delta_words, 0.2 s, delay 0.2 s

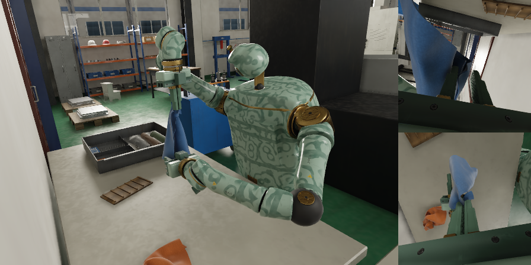R -89 199 873, 1 100 0, 75 -1 66, 2. L -128 392 870, -52 10 85, -85 0 -53, 24. Base. Camera 570, -2 32 95, 100 7 0

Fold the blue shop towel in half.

R right 0 close 2 L right 0 close 24 B500500500
